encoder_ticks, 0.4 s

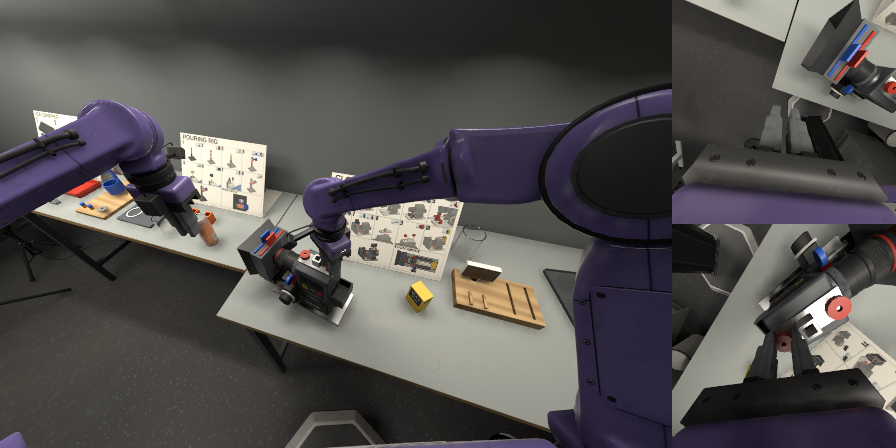R joints 144 -2 40 98 -8 -63 125, 450 -3 1070, -1 0 -100, 85 53 0, 23. L joints 131 60 66 101 -27 -122 -110, 479 300 1185, 0 0 -100, -18 -98 0, 12. Torso joints 818. Base. Camera 132 -3 1537, 70 -3 -71, -4 -100 0
3684,2024,2500,3168,1953,1326,3475,23,3536,2734,2803,3203,1745,662,802,12,818,0,0,2048

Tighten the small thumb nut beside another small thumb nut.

3685,2021,2498,3165,1958,1325,3485,38,3535,2733,2803,3201,1744,663,800,12,818,0,0,2048
